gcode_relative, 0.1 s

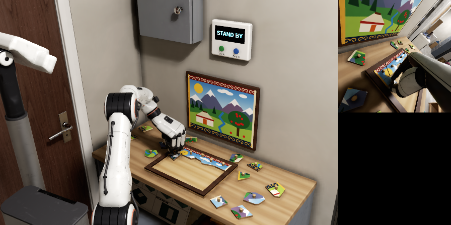R 680 122 41, 0 -1 -100, 11 -99 1, 3, tips 21 47 177, 23 81 179, 9 62 96, -14 59 86, -30 57 77. Base. Camera -583 -567 952, 78 44 -45, 47 -88 -5

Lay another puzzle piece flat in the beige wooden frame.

G91 G1 X-0.2 Y0.3 Z3.4 A0.0 B0.0 C0.0 S11.5
M100 (index) -0.5 3.1 -0.2
M100 (middle) 0.0 0.1 1.5
M100 (ring) 0.1 -1.0 1.9
M100 (little) -0.3 0.0 2.0
